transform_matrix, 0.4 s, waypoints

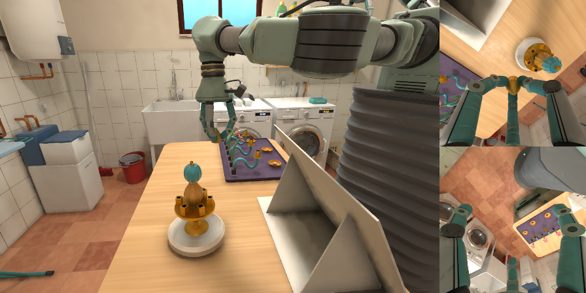R 362 -125 570, 0 0 -100, 0 100 0, 142, tips 0 -82 147, 71 41 147, -71 41 147. L 218 636 263, -10 2 -100, -71 70 8, 19, tips 0 18 146, 14 -8 145, -16 -9 145. Base. Camera -266 885 452, 82 -44 -38, -48 -88 -2
right matrix: -1.000 0.002 -0.003 0.362 0.002 1.000 0.001 -0.125 0.003 0.000 -1.000 0.570; gripper: 0.142; thumb: 0.000 -0.082 0.147; index: 0.071 0.041 0.147; middle: -0.071 0.041 0.147
left matrix: -0.700 -0.708 -0.097 0.218 -0.712 0.702 0.020 0.636 0.054 0.083 -0.995 0.263; gripper: 0.019; thumb: 0.000 0.018 0.146; index: 0.014 -0.008 0.145; middle: -0.016 -0.009 0.145
base: 0.000 0.000 0.000

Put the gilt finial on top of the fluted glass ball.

right matrix: -1.000 0.002 -0.001 0.362 0.002 1.000 0.001 -0.126 0.001 0.001 -1.000 0.571
left matrix: -0.484 -0.868 -0.113 0.179 -0.872 0.489 -0.016 0.712 0.069 0.091 -0.993 0.281; gripper: 0.004; thumb: 0.000 -0.005 0.133; index: -0.009 0.008 0.127; middle: 0.009 0.010 0.125
